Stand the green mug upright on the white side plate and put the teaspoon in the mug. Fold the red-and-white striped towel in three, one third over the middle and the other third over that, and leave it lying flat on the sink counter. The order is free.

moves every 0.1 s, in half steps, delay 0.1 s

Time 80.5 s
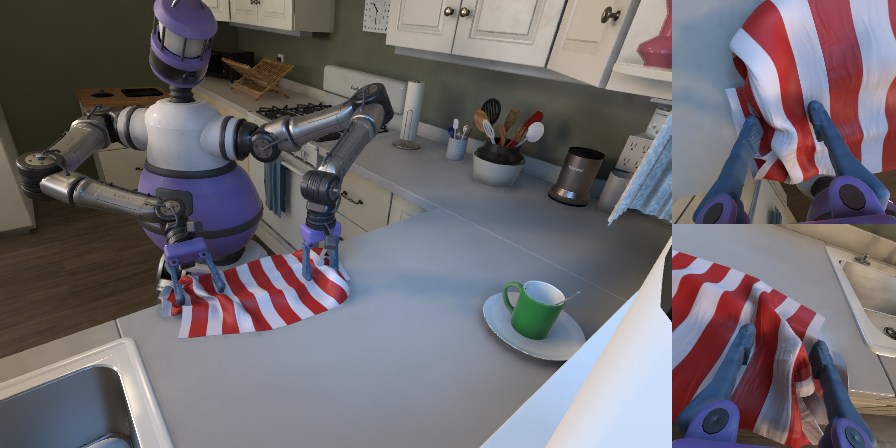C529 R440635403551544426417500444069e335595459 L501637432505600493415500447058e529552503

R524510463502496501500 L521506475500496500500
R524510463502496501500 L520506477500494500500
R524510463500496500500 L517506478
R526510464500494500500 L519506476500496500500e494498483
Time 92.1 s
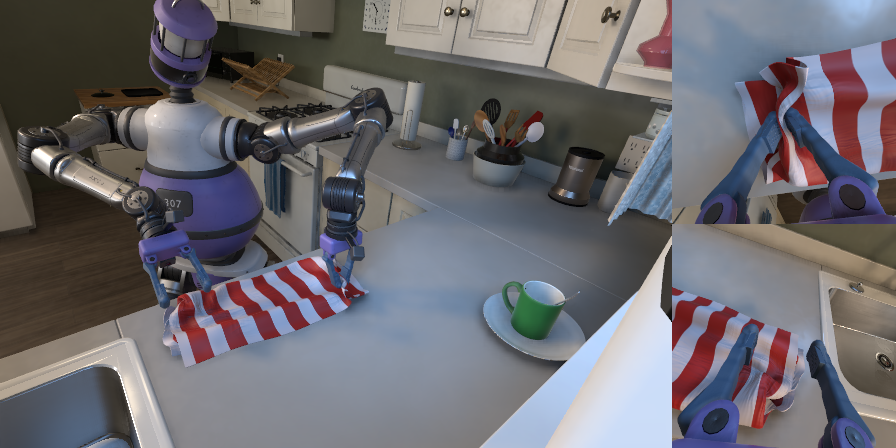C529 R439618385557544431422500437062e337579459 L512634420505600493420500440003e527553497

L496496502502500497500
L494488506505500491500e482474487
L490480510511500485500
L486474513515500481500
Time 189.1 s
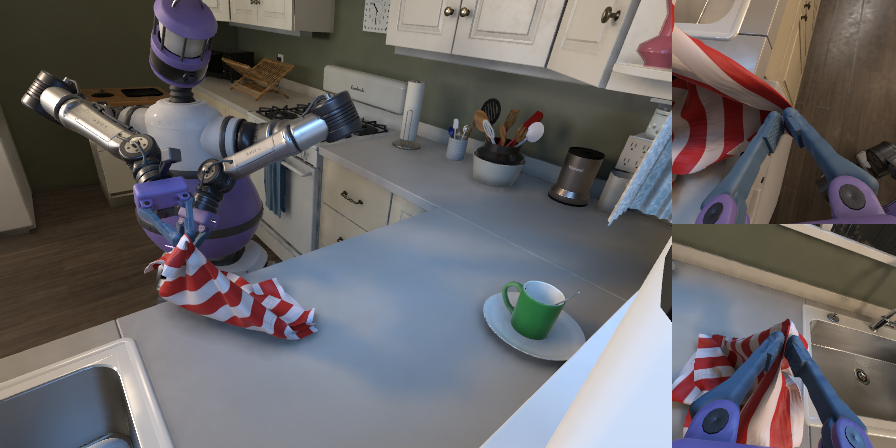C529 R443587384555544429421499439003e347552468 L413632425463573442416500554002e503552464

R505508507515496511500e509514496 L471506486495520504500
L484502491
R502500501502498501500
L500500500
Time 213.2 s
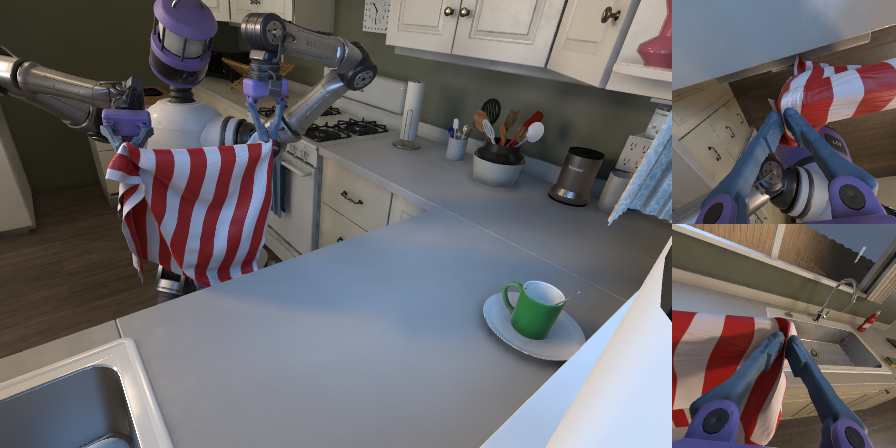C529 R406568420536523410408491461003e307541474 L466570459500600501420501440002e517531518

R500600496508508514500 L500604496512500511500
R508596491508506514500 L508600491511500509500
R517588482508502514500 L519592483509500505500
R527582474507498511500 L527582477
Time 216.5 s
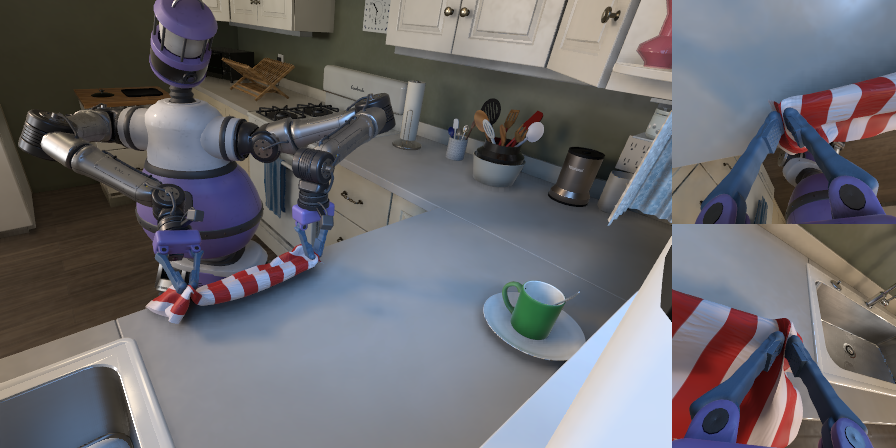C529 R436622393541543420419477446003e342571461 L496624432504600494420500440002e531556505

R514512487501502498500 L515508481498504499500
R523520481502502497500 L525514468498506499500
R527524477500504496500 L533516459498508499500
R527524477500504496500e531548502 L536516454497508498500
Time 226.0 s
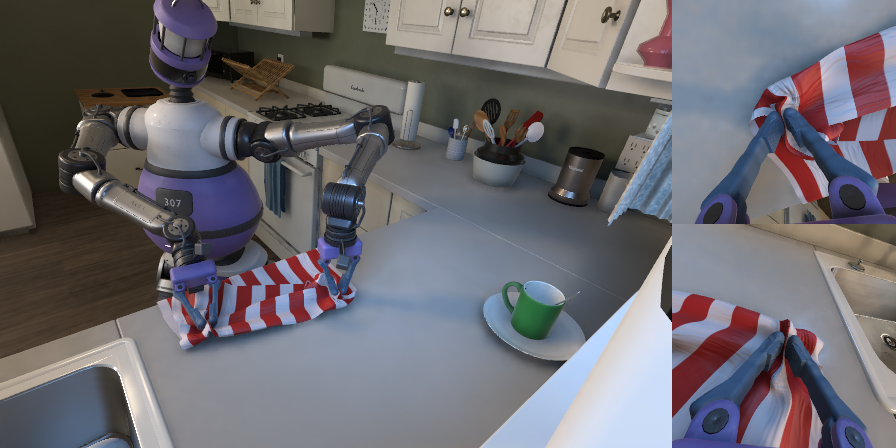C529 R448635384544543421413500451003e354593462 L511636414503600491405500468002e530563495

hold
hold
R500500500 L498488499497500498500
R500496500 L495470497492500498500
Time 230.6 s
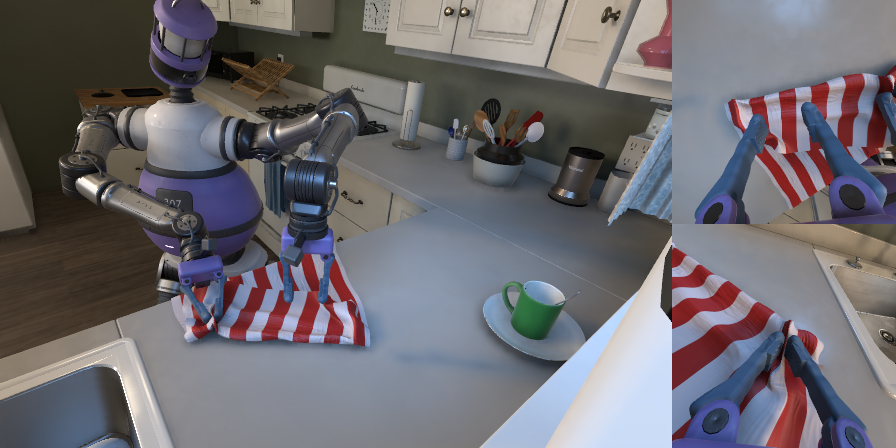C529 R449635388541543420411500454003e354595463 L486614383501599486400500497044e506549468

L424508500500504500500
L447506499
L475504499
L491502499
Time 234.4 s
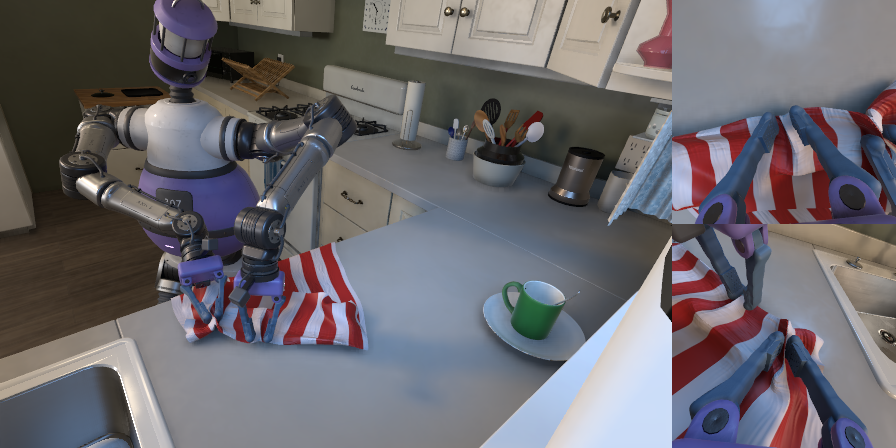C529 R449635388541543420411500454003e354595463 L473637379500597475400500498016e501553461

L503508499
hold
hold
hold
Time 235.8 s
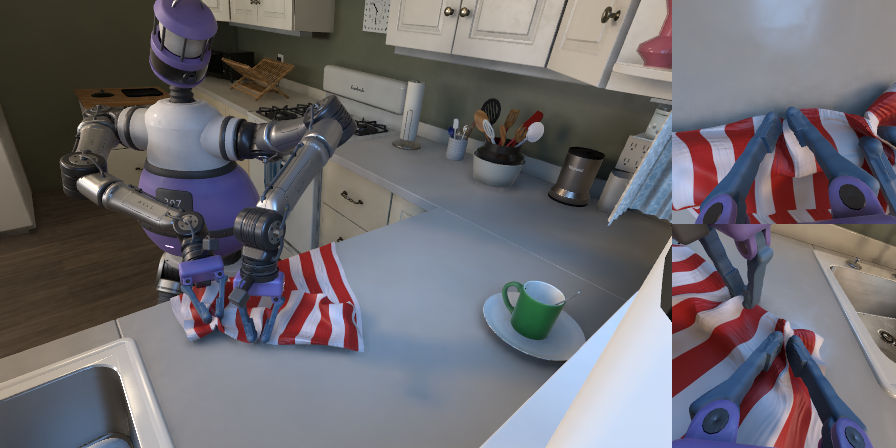C529 R448635388541543419411500454019e353595462 L473638379500597475400500498007e501553461

R489498498 L505496496
R492498498500500500511 L503494495497500501500
R490494497 L500492496
R489486498 L500492496497500501500
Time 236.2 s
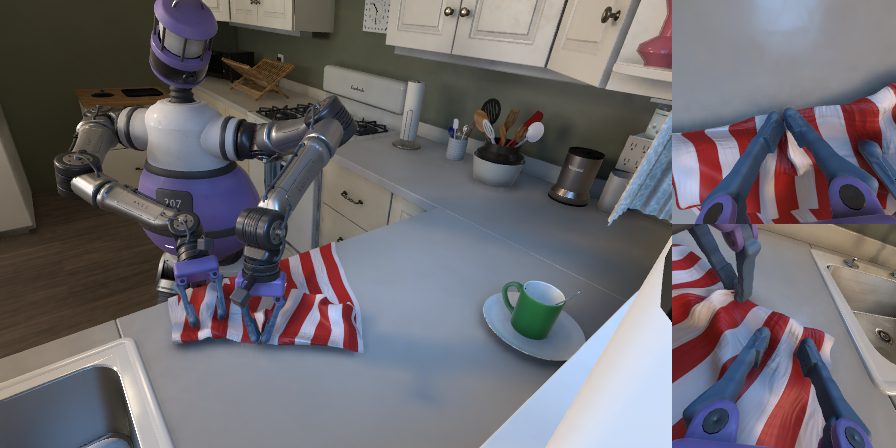C529 R446635387541543419411500455042e351595462 L473637378500597474400500498002e501553461

R489466503502500501500 L502494497
R485450505503498502500 L502496497498500499500
R470444512509490505500 L503496490494498499500
R450446522514484508500 L505496480491498499500
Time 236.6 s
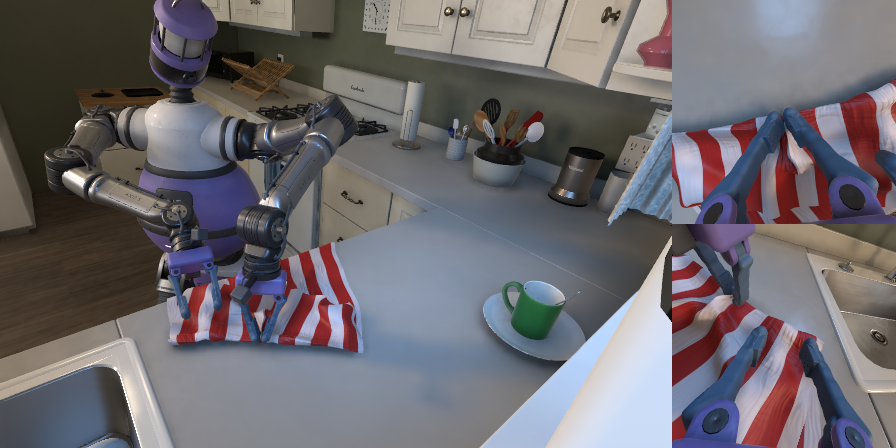C529 R443626388542545421412500453042e344588460 L474636377500596472400500498002e501553462

R437448528519480511500 L511494465487498499500
R435456529520478514500 L515492453482498499500
R447466524517480510500 L519492451482496499500
R464476518514486508500 L522492450482496499500
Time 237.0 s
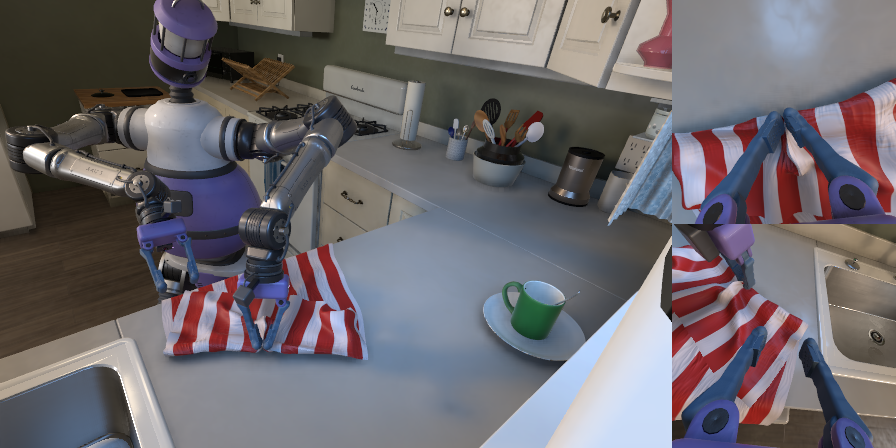C529 R430616394548558434420499441042e327576459 L477634369502593462400500496002e500554460

R482488511 L525492452482494499500
R495498504503498502500 L531494455484494500500
R498502499 L533494459487494499500
L535494460487492499500
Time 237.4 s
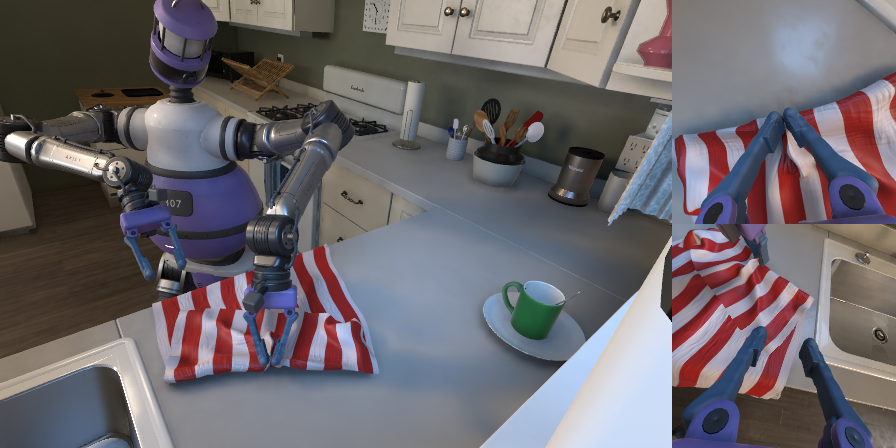C529 R426613396549562439422500437042e324574459 L483633359504588452400500492002e500557458

L536494461489492498500
L541496466491492499500
L541494468491492499500
L542494471491492499500
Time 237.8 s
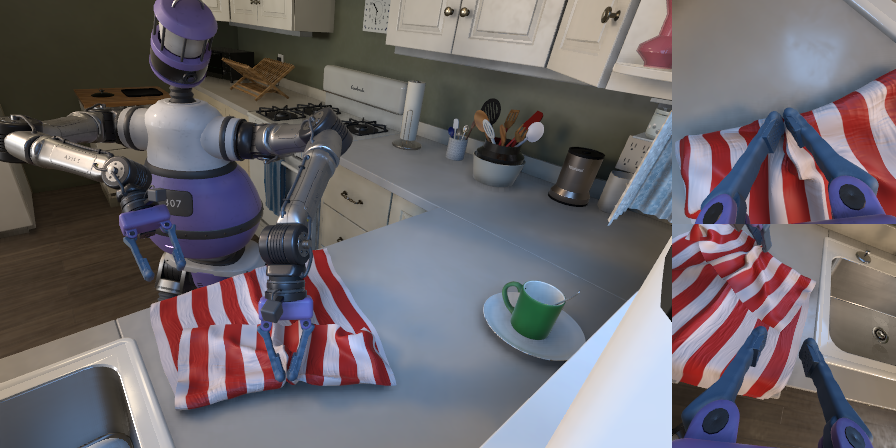C529 R426613396549562439422500437042e324574459 L492631350508583445401500485002e499561456

L534494478494492499500
L522496485495494497500
L511498493
hold
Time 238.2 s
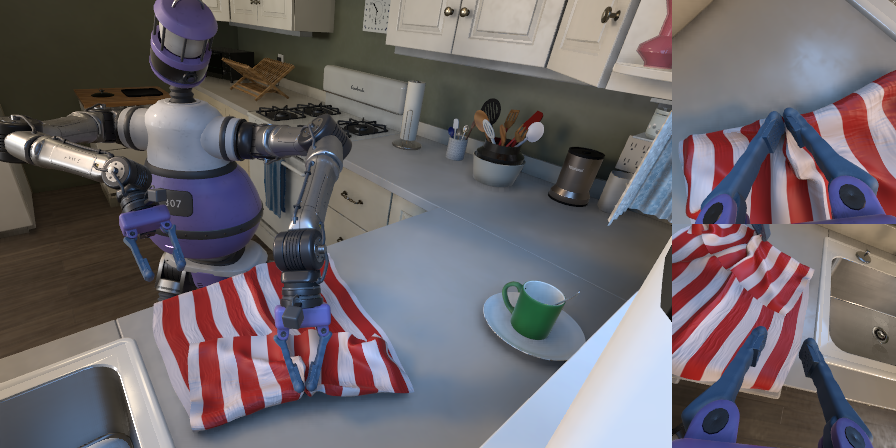C529 R426613396549562439422500437042e324574459 L497630347511581442402500481002e498562455

hold
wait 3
L498500499
hold
hold
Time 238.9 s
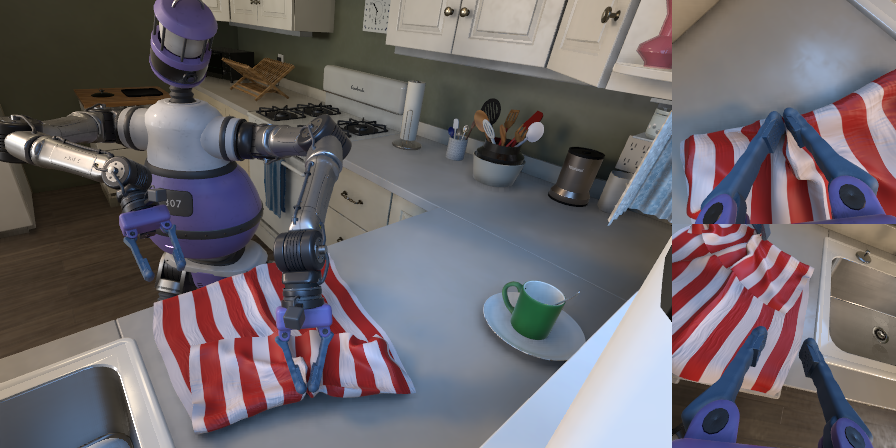C529 R426613396549562439422500437042e324574459 L497630347511581442402500481002e498562455

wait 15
L506498497497500501500
L517496494494498499500
L532494489489498498500
L539490485486496496500
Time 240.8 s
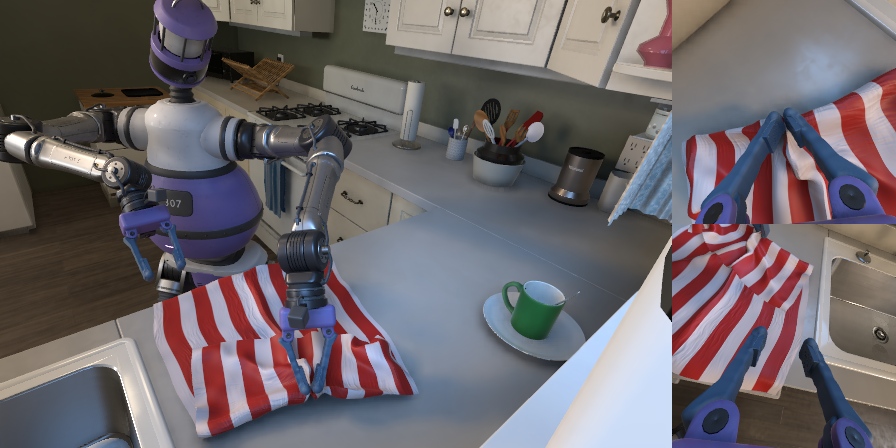C529 R426613396549562439422500437042e324574459 L501629345512578439402500480002e499563456

L541490485485496498500
L539492485488496497500
L526506494498496499500
L513520505511496502500e484504488
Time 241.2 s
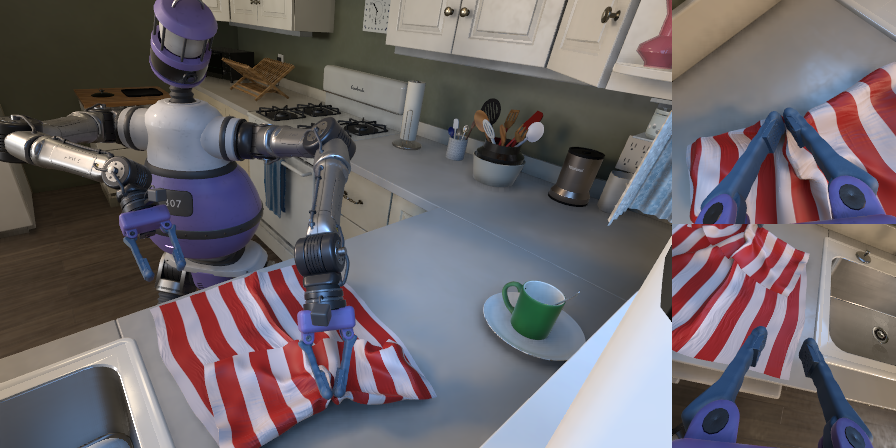C529 R426613396549562439422500437042e324574459 L509628343515573434403500477002e501565456

L504530514520496505500e462494478
L498528515525496505510e444490470
L496518511519496504509e453492477
L495508509510498503523e475494488
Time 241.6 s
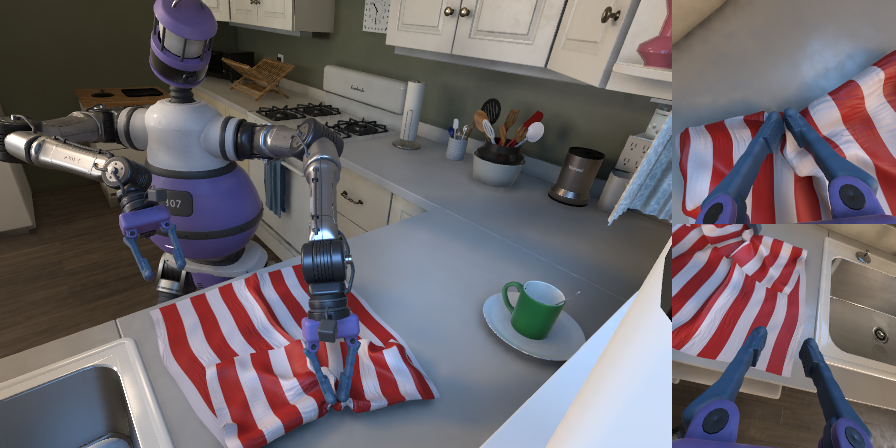C529 R426613396549562439422500437042e325574459 L509634346514583446403500475003e492563451

hold
L501500503502500501526
L499496502
L500488504503498499505e507496504
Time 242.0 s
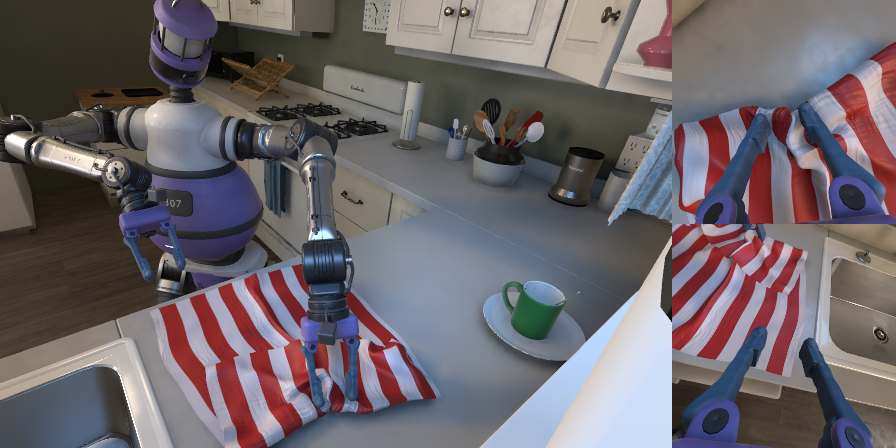C529 R426613396549562439422500437042e324574459 L509634346514584448403500474037e491563451

L498466511506498501500e511488509
L500444516511496504500e512486511
L507434532519492507500e516486516
L518436552526490508503e519482518
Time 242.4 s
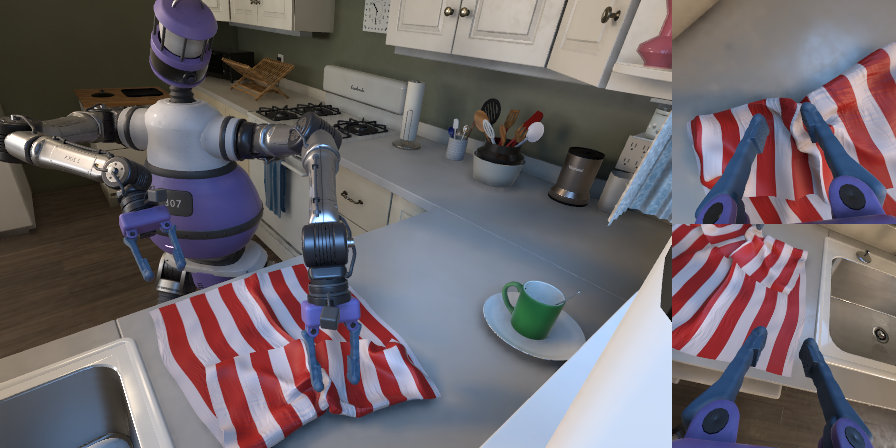C529 R426613396549562439422500437042e324574459 L510622352513590458405500470045e494560453

L527442569531490511500
L530450580534490513500
L531454583534490513500
L531456583534490513500
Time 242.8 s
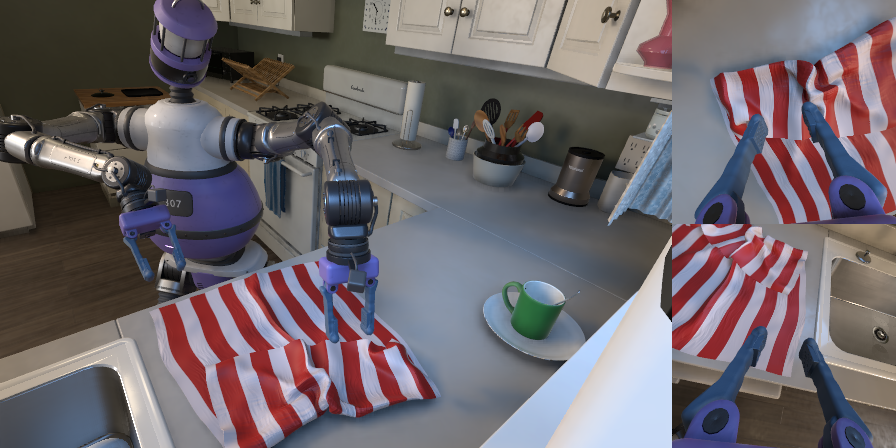C529 R426613396549562439422500437042e324574459 L515612367507597478407499463045e498555458

L532456584536490514500
L531454583536488514500
L524462570528490512500
L518474552521494508500
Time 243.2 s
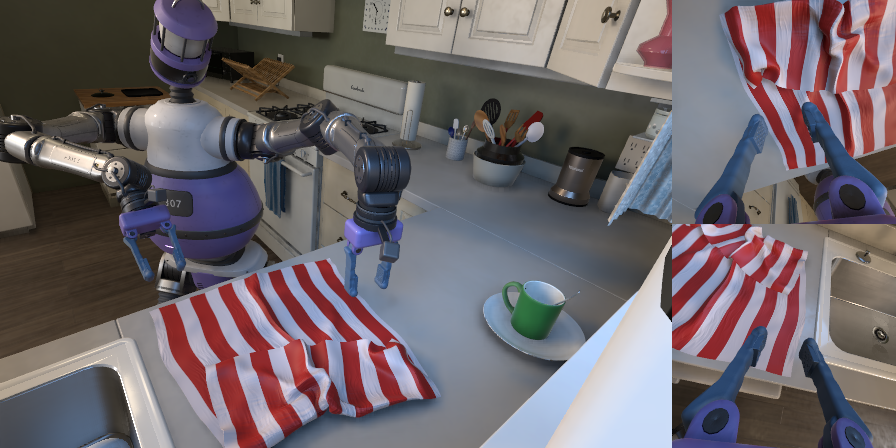C529 R426613396549562439422500437042e324574459 L522602384498600502410499456045e499555459

L511486529513498505500
L503496511
L499500502
hold
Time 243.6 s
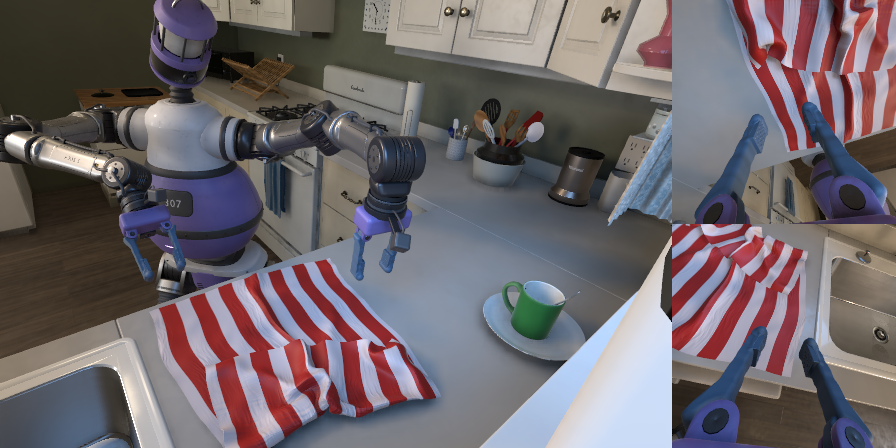C529 R426613396549562439422500437042e324574459 L523600388496600507411499455045e499555459

hold
L505508496497500498500
L510516490491500495500
L519528483484502491500
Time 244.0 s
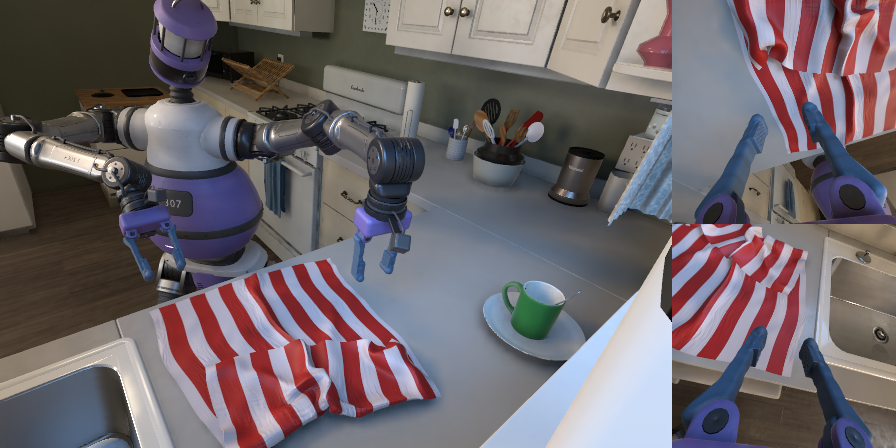C529 R426613396549562439422500437042e324574459 L525602386498600503411500455045e501555460

L525538477478504490500
L527546474474506489500
L528546472472506488500e533492535
L528544472470504487500
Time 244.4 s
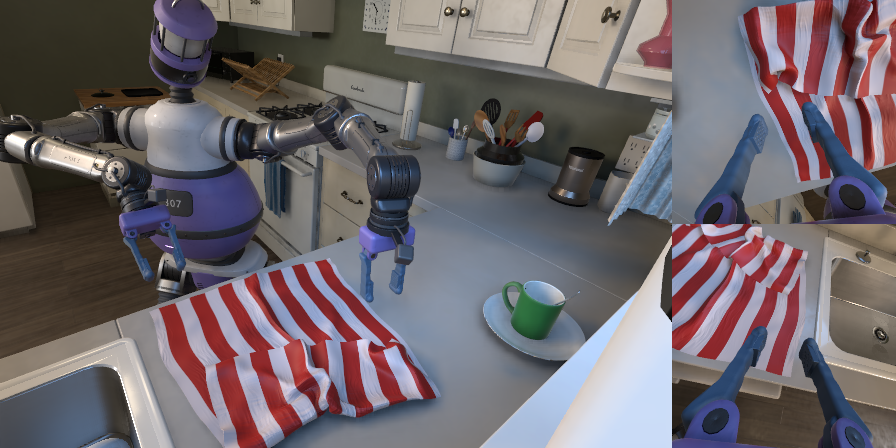C529 R426613396549562439422500437042e324574459 L530611381506599486409500459045e508553467

L527542474472504488500
L523536481478504490500
L515524486485502494500
L507512492490502497500
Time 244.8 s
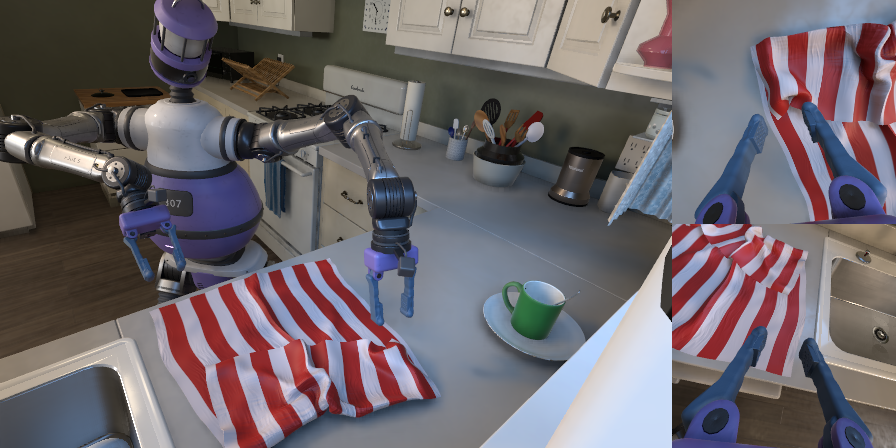C529 R426613396549562439422500437042e324574459 L535619377512595470408500461045e513554471

L504504498497500498500
hold
hold
L499508502
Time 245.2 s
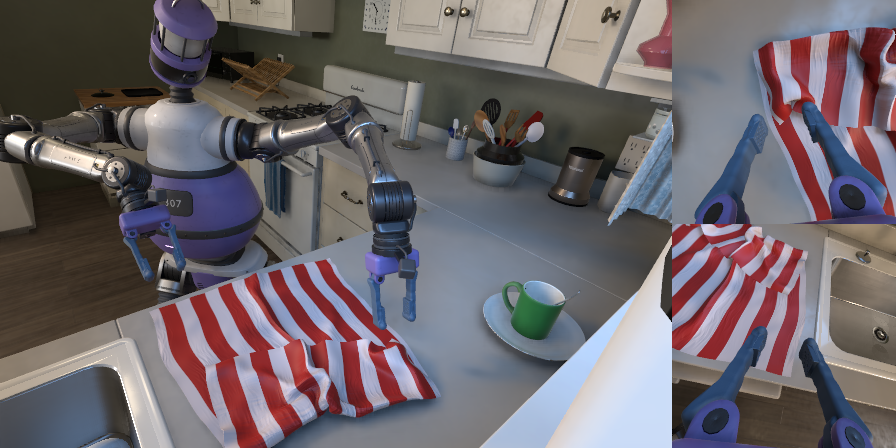C529 R426613396549562439422500437042e324574459 L535619377513594469408500461045e513554472

L500518504498498499503
L502532508497496498500
L504542509494496499500
L504542509
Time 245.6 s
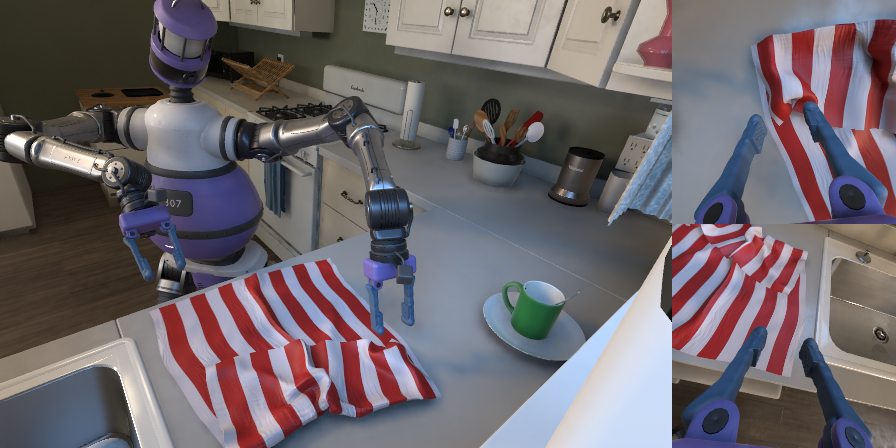C529 R426613396549562439422500437042e324574459 L536627378515593466409500459048e515555473

L501538505498498499500
L500534500
L500532500
L500524500
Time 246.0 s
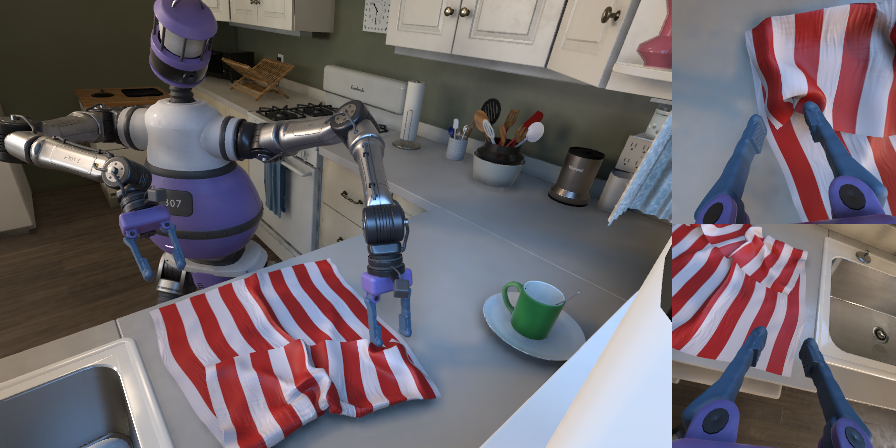C529 R426613396549562439422500437042e324574459 L536634379516593466409500458048e516558473

L500516500
hold
L500502500
L500500500500500500495
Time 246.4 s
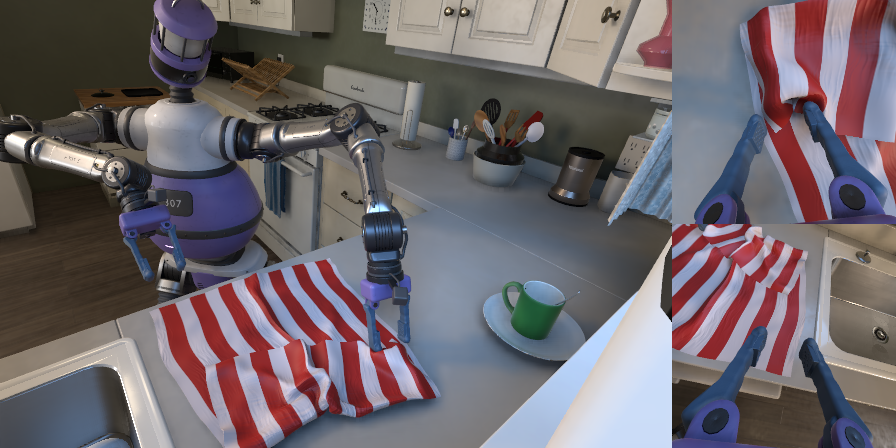C529 R426613396549562439422500437042e324574459 L536636379516593466409500458048e516559472

hold
hold
hold
L500500500500500500488
hold
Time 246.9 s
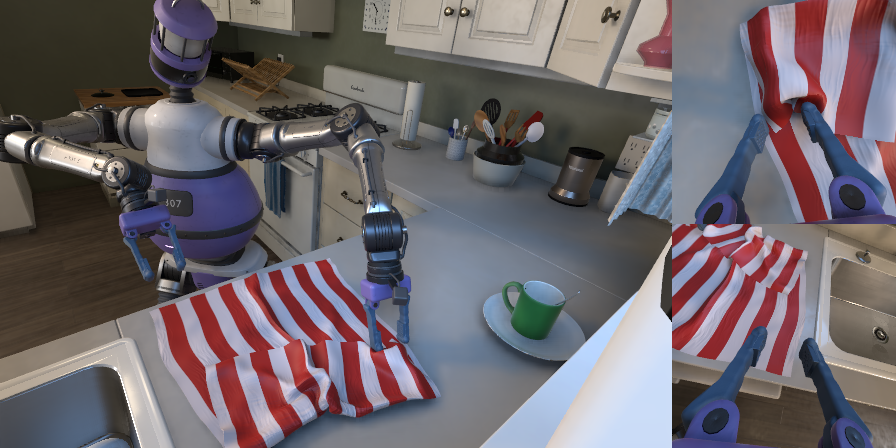C529 R426613396549562439422500437042e324574459 L536636379516593466409500458038e516559472

hold
hold
L500500500500500500488
hold
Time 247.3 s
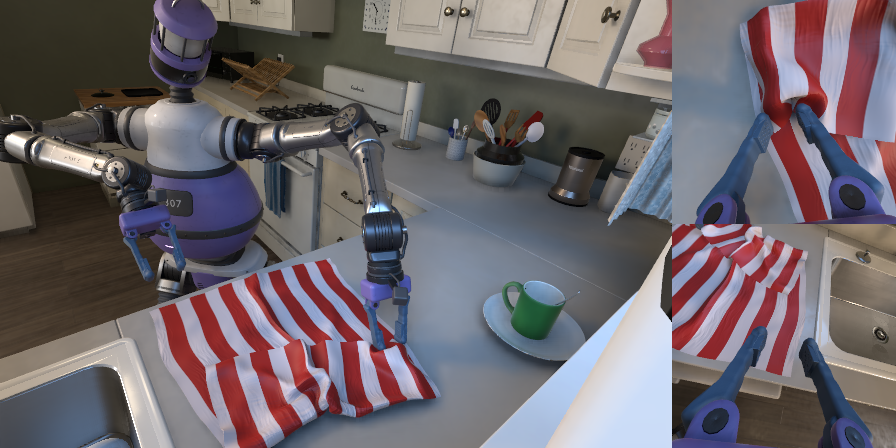C529 R426613396549562439422500437042e324574459 L536636379516593466409500458019e516559472

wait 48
L500500500500500500491
L500502500500500500491
L500502500500500500491
L501502498500500500495
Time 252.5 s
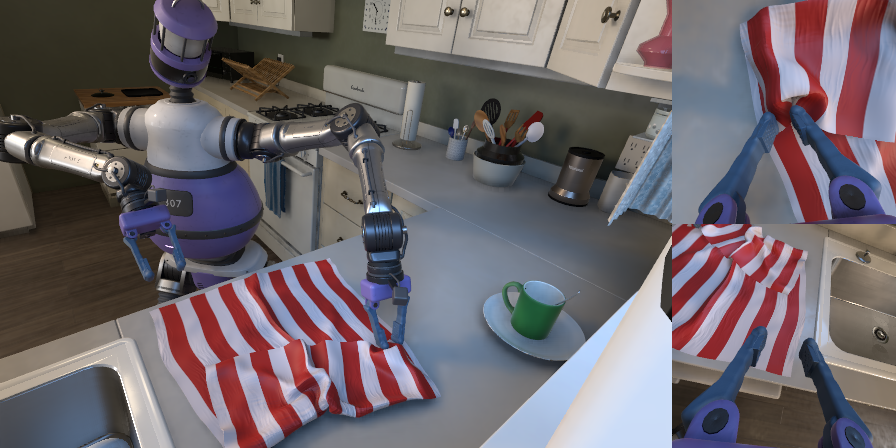C529 R426613396549562439422500437042e324574459 L536636379516593466409500458010e516559472

L501502498500500500495
L500494500
L502482501
L503470502
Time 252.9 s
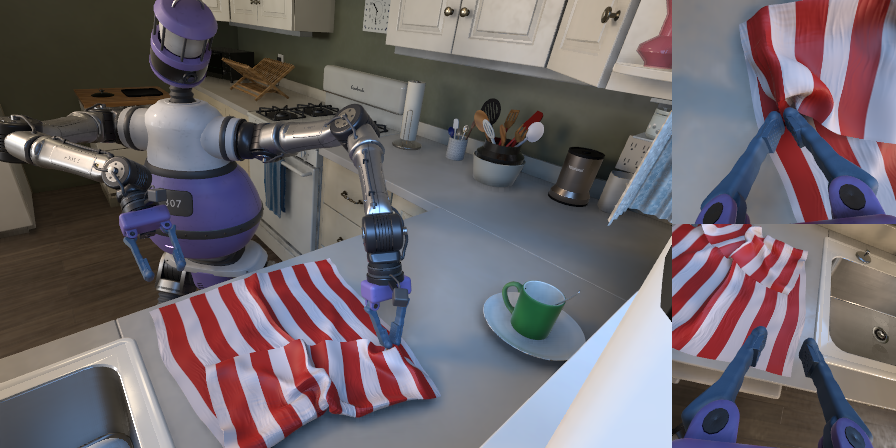C529 R426613396549562439422500437042e324574459 L536635379516593466409500458002e516558473

L503466502
L503470502
L503478502
L502488501
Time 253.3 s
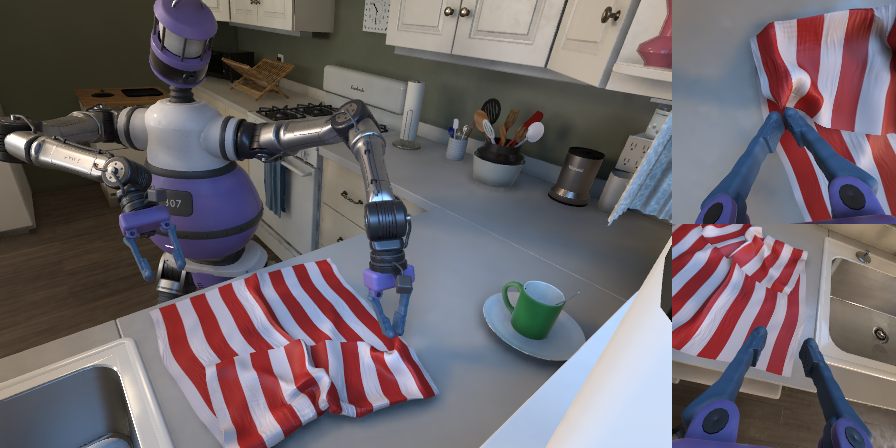C529 R426613396549562439422500437042e324574459 L537629379516593466409500458002e517556474

L500496500
hold
hold
L501486503
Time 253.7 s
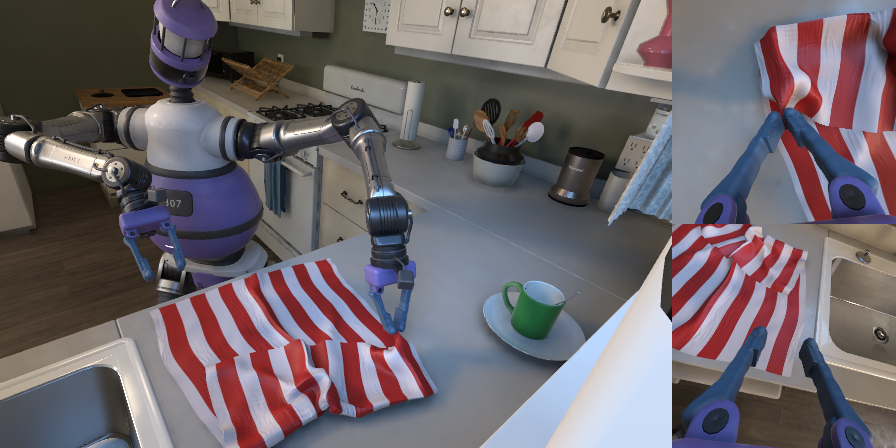C529 R426613396549562439422500437042e324574459 L537628379516593466409500458002e517556474

L502470504500498500500
L503452506500496500500e493476508
L505438507500494500500
L505432507500494500500
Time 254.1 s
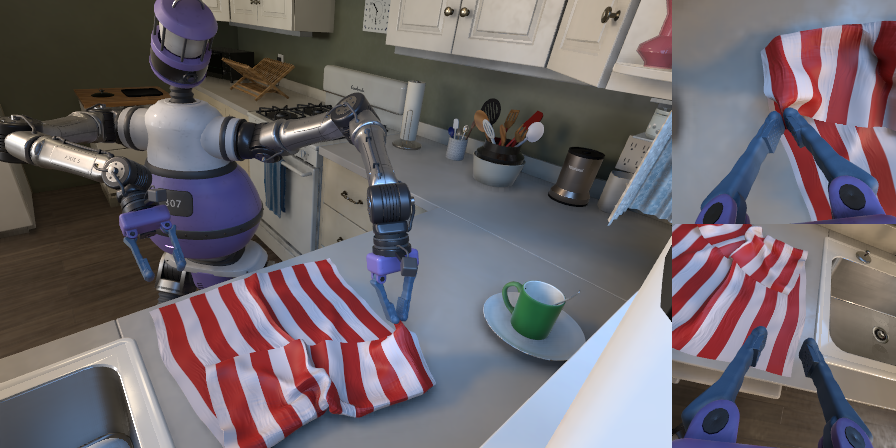C529 R426614396549562439422500437042e324574459 L537618380517593466410500456002e516552477

L506436510502494501500
L500444523503494502500
L494458538507492504500
L489486547510492506500
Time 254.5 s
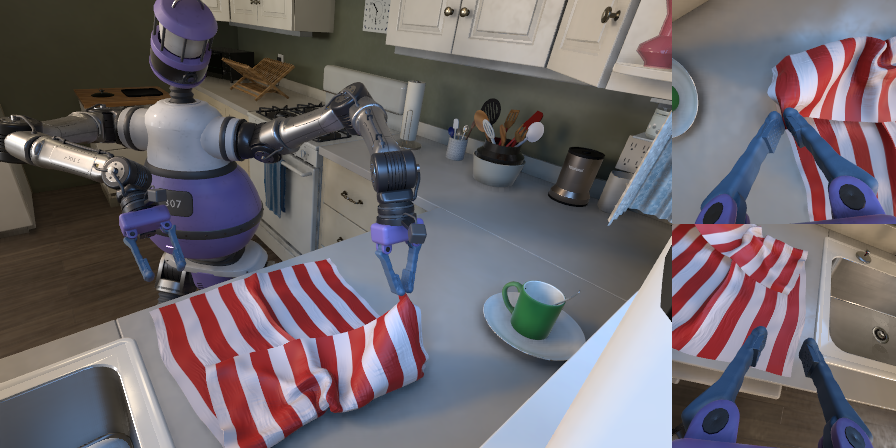C529 R426613396549562439422500437042e324574459 L537606385517594469413499451002e516547481

L487514550511492504500
L485530549511492504500
L485536547510494506500
L486540540510496506500
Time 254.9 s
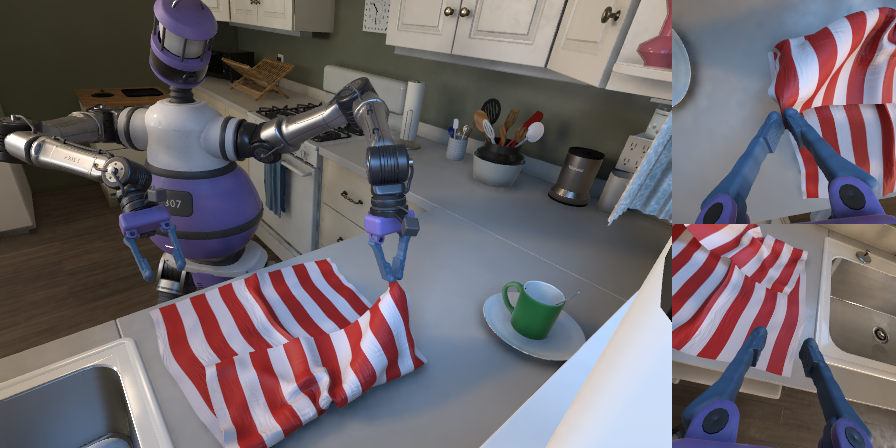C529 R426613396549562439422500437042e324574459 L534612397514597479416500446002e519546488

L487542534509496505500
L490544529506496506500e508504509
L492544526504496505500e508506507
L491546523505496503500
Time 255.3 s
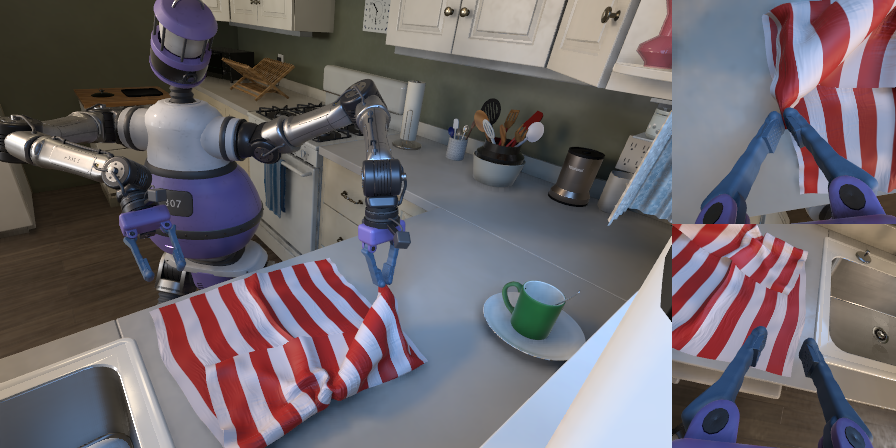C529 R426613396549562439422500437042e324574459 L532620403511598483417500444002e522548490

L493546519505498503500
L497544512
L499540506502500501500
L499532502
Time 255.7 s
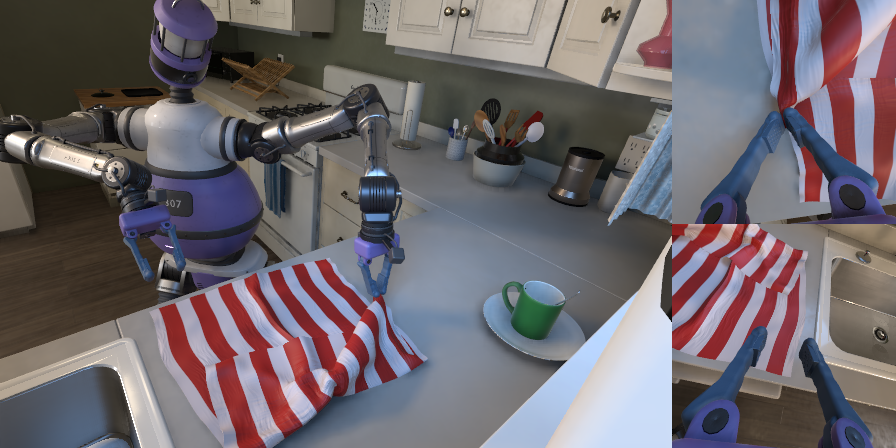C529 R426613396549562439422500437042e324574459 L531630406510598485418500443002e523551490

L500522500
hold
L500502500
hold
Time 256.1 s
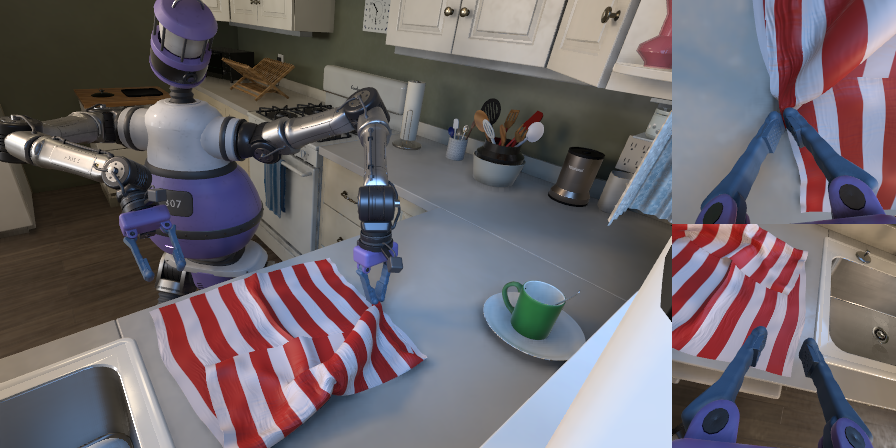C529 R426613396549562439422500437042e324574459 L531633406510598486418500443002e524552489

hold
L502488501
L503474502
L503456502498500499500
L505442503497500498500
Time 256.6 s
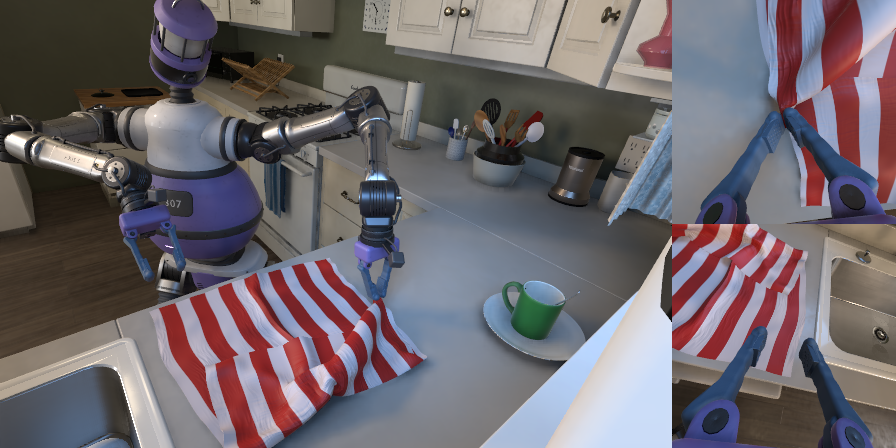C529 R426613396549562439422500437042e324574459 L531627406510598485418500443002e524551491

L504436505e494474518
L505444507499500497500
L506482513
L505522519502500501500
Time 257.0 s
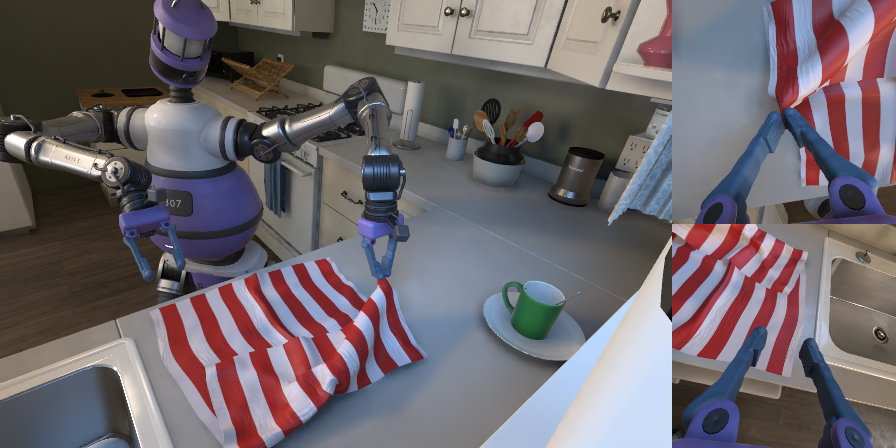C529 R426613396549562439422500437042e324574459 L533618409512598484418500443002e524547495

L505540519502498504500
L504544516503498502500
L503540511
L502540508502500501500
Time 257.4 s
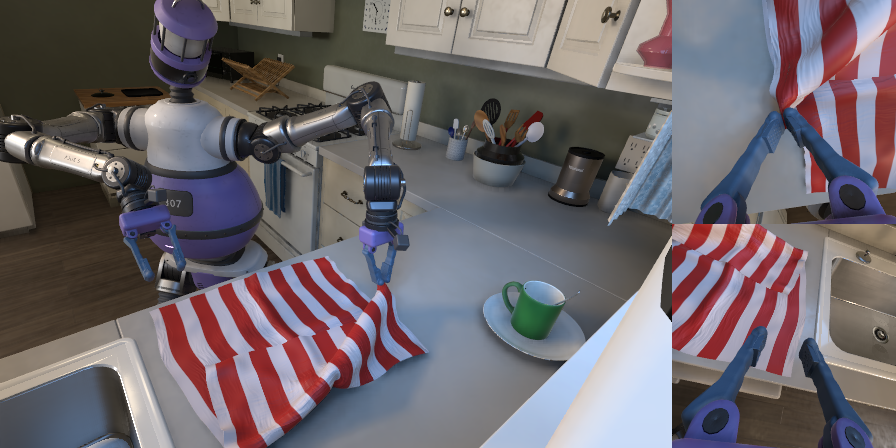C529 R426613396549562439422500437042e324574459 L533626412510598486418500442002e526550497

L505538507
L506536506
L503526502
L502518501
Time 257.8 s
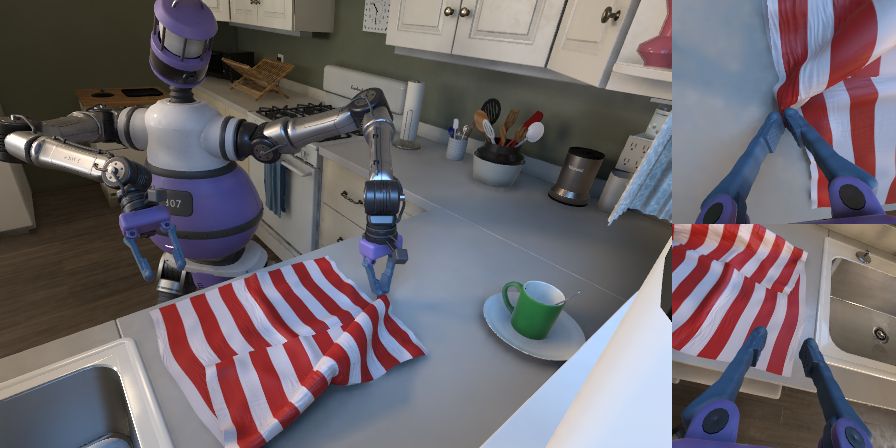C529 R426613396549562439422500437042e324574459 L534634413510599486418500443002e527554496

hold
hold
L500500500
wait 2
L498506499
L499510497500500500507
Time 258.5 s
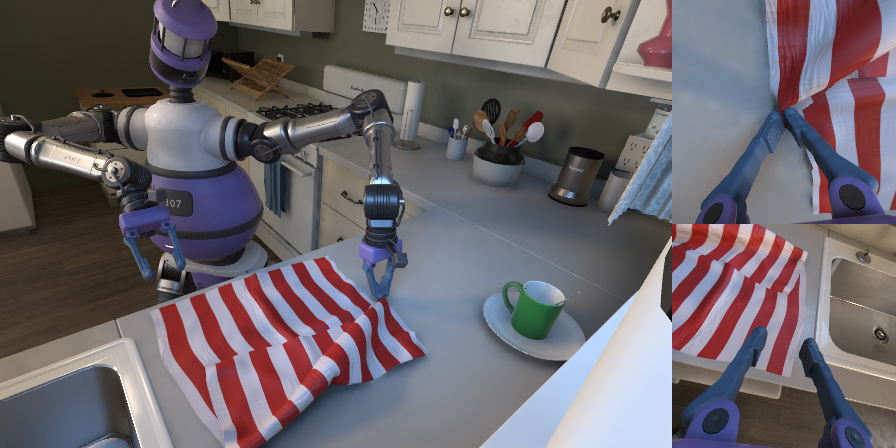C529 R426613396549562439422500437042e324574459 L534635413510599486418500443002e528554496

L501512498
L503510499500500500518
L508506502
L510502506500500500514
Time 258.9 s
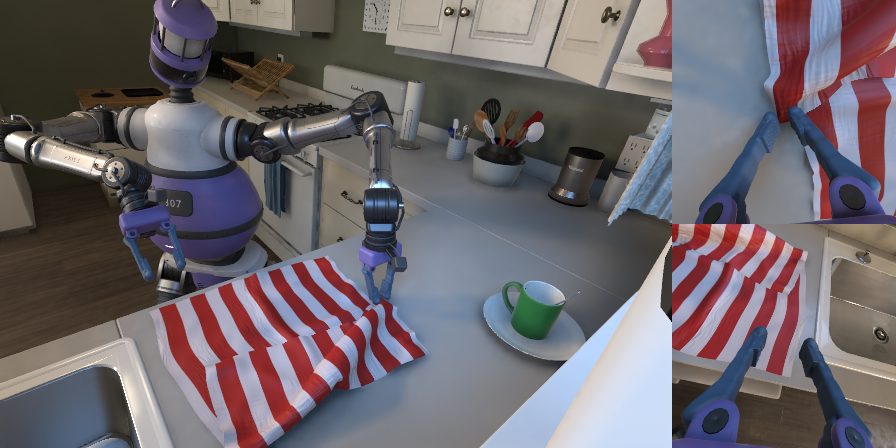C529 R426613396549562439422500437042e324574459 L535637413510599486418500443021e528555495

L511500509e502498508
L513500510500500500512e502498508
L512496507e502498508
L511488504
